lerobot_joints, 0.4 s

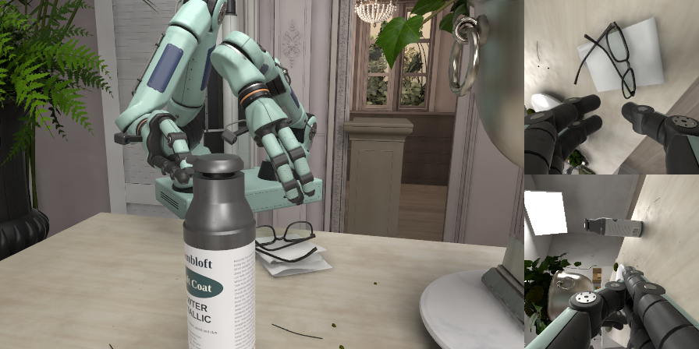R joints -40 36 -87 135 -15 -89 -120, 630 -418 165, 99 2 -14, -14 0 -99, 0, tips 0 20 173, 15 24 191, -15 24 191. L joints -56 77 -37 32 -31 83 -5, 719 -248 107, 55 13 -83, -78 45 -44, 26, tips 0 25 177, 15 -24 178, -15 -24 178. Torso joints 427. Camera 1300 -670 294, -84 50 -22, 51 86 0
{"right_j1.pos": -40.3, "right_j2.pos": 35.9, "right_j3.pos": -86.6, "right_j4.pos": 135.3, "right_j5.pos": -15.2, "right_j6.pos": -88.7, "right_j7.pos": -120.4, "right_grip.pos": 0, "right_thumb_x.pos": 0.0, "right_thumb_y.pos": 20.4, "right_thumb_z.pos": 173.4, "right_index_x.pos": 15.2, "right_index_y.pos": 24.3, "right_index_z.pos": 191.4, "right_middle_x.pos": -15.2, "right_middle_y.pos": 24.3, "right_middle_z.pos": 191.4, "left_j1.pos": -56.3, "left_j2.pos": 76.8, "left_j3.pos": -37.5, "left_j4.pos": 32.0, "left_j5.pos": -30.8, "left_j6.pos": 82.9, "left_j7.pos": -4.7, "left_grip.pos": 17, "left_thumb_x.pos": 0.0, "left_thumb_y.pos": 24.8, "left_thumb_z.pos": 176.9, "left_index_x.pos": 15.2, "left_index_y.pos": -23.8, "left_index_z.pos": 177.6, "left_middle_x.pos": -15.2, "left_middle_y.pos": -23.8, "left_middle_z.pos": 178.1, "t1.pos": 427.0}

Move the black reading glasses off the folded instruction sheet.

{"right_j1.pos": -40.3, "right_j2.pos": 35.8, "right_j3.pos": -86.6, "right_j4.pos": 135.3, "right_j5.pos": -15.2, "right_j6.pos": -88.7, "right_j7.pos": -120.4, "right_grip.pos": 0, "right_thumb_x.pos": 0.0, "right_thumb_y.pos": 44.5, "right_thumb_z.pos": 152.3, "right_index_x.pos": 15.2, "right_index_y.pos": 20.4, "right_index_z.pos": 191.3, "right_middle_x.pos": -15.2, "right_middle_y.pos": 20.5, "right_middle_z.pos": 191.3, "left_j1.pos": -57.8, "left_j2.pos": 76.4, "left_j3.pos": -36.4, "left_j4.pos": 41.4, "left_j5.pos": -28.9, "left_j6.pos": 72.9, "left_j7.pos": 1.8, "left_grip.pos": 17, "left_thumb_x.pos": 0.0, "left_thumb_y.pos": 24.8, "left_thumb_z.pos": 177.0, "left_index_x.pos": 15.2, "left_index_y.pos": -23.8, "left_index_z.pos": 177.5, "left_middle_x.pos": -15.2, "left_middle_y.pos": -23.1, "left_middle_z.pos": 178.6, "t1.pos": 427.0}
